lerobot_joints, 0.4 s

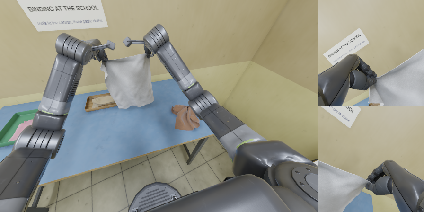R joints 68 12 -33 86 7 -83 36, 672 -131 439, 49 -2 -87, 87 -11 48, 0, tips 15 39 126, 21 52 126, 4 52 127, -12 47 121, -27 49 110. L joints 67 13 -34 87 14 -75 36, 672 89 442, 52 -12 -84, -85 0 -53, 0, tips 15 -38 125, 22 -48 125, 4 -49 125, -12 -47 121, -27 -49 109. Torso joints 381. Base. Camera 72 -22 673, 66 -19 -73, -27 -96 0
{"right_j1.pos": 67.7, "right_j2.pos": 12.0, "right_j3.pos": -32.8, "right_j4.pos": 85.6, "right_j5.pos": 7.1, "right_j6.pos": -83.0, "right_j7.pos": 36.2, "right_grip.pos": 0, "right_thumb_x.pos": 14.6, "right_thumb_y.pos": 38.9, "right_thumb_z.pos": 125.5, "right_index_x.pos": 21.1, "right_index_y.pos": 52.3, "right_index_z.pos": 125.6, "right_middle_x.pos": 4.0, "right_middle_y.pos": 52.0, "right_middle_z.pos": 127.2, "right_ring_x.pos": -12.3, "right_ring_y.pos": 46.8, "right_ring_z.pos": 121.2, "right_little_x.pos": -27.1, "right_little_y.pos": 48.9, "right_little_z.pos": 109.6, "left_j1.pos": 67.1, "left_j2.pos": 12.8, "left_j3.pos": -34.5, "left_j4.pos": 86.7, "left_j5.pos": 14.2, "left_j6.pos": -74.8, "left_j7.pos": 36.3, "left_grip.pos": 0, "left_thumb_x.pos": 15.0, "left_thumb_y.pos": -38.3, "left_thumb_z.pos": 125.0, "left_index_x.pos": 22.5, "left_index_y.pos": -48.0, "left_index_z.pos": 124.9, "left_middle_x.pos": 4.4, "left_middle_y.pos": -49.2, "left_middle_z.pos": 125.5, "left_ring_x.pos": -12.3, "left_ring_y.pos": -47.0, "left_ring_z.pos": 121.5, "left_little_x.pos": -27.3, "left_little_y.pos": -48.6, "left_little_z.pos": 108.8, "t1.pos": 380.8, "forward.pos": 0.0, "left.pos": 0.0, "turn_left.pos": 0.0}

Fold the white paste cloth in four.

{"right_j1.pos": 70.3, "right_j2.pos": 9.3, "right_j3.pos": -35.1, "right_j4.pos": 81.3, "right_j5.pos": 4.8, "right_j6.pos": -86.4, "right_j7.pos": 37.8, "right_grip.pos": 0, "right_thumb_x.pos": 16.6, "right_thumb_y.pos": 58.3, "right_thumb_z.pos": 118.8, "right_index_x.pos": 20.5, "right_index_y.pos": 43.8, "right_index_z.pos": 122.5, "right_middle_x.pos": 4.7, "right_middle_y.pos": 43.7, "right_middle_z.pos": 123.3, "right_ring_x.pos": -12.2, "right_ring_y.pos": 47.5, "right_ring_z.pos": 122.0, "right_little_x.pos": -27.0, "right_little_y.pos": 48.9, "right_little_z.pos": 109.6, "left_j1.pos": 67.3, "left_j2.pos": 13.8, "left_j3.pos": -33.8, "left_j4.pos": 86.0, "left_j5.pos": 15.7, "left_j6.pos": -75.3, "left_j7.pos": 35.0, "left_grip.pos": 0, "left_thumb_x.pos": 16.6, "left_thumb_y.pos": -56.4, "left_thumb_z.pos": 118.5, "left_index_x.pos": 20.3, "left_index_y.pos": -39.1, "left_index_z.pos": 121.3, "left_middle_x.pos": 4.8, "left_middle_y.pos": -44.8, "left_middle_z.pos": 123.0, "left_ring_x.pos": -12.4, "left_ring_y.pos": -46.9, "left_ring_z.pos": 121.5, "left_little_x.pos": -27.1, "left_little_y.pos": -48.5, "left_little_z.pos": 108.7, "t1.pos": 380.9, "forward.pos": -0.1, "left.pos": 0.0, "turn_left.pos": 0.0}
